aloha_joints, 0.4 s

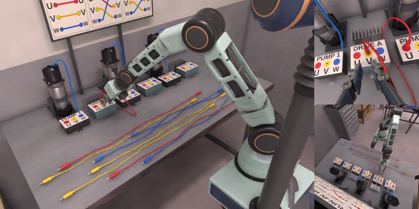R joints -34 31 -17 102 -4 7 21, 681 200 106, 67 10 -73, 10 -99 -5, 22. Torso joints 244. Base. Camera -204 596 715, 65 -51 -56, -63 -77 -4
[-0.588, 0.533, -0.301, 1.776, -0.066, 0.116, 0.365, 0.16, 0.244, 0.000, 0.000, 0.000]

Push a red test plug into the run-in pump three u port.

[-0.593, 0.485, -0.263, 1.644, 0.123, 0.498, 0.552, 0.18, 0.244, 0.000, 0.000, 0.000]
